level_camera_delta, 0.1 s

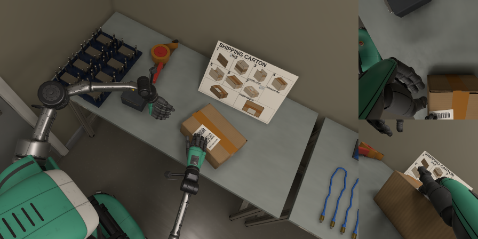R 164 1225 422, 15 76 63, 17 -65 74, 0, tips 55 104 75, 21 106 124, 6 108 125, -13 103 123, -32 105 102. L 46 1118 560, 84 52 -17, 51 -85 -12, 13, tips 15 -33 124, 21 -61 125, 4 -61 125, -13 -61 122, -28 -63 109. Base. Camera 2122, 7 91 42, 100 -8 0

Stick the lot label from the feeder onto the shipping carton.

R513494489499500500501t501500500i501502500m500497501r501501499l499500500 L500500500500500500499t500501500i500500500m500500500l500501500 B500500500
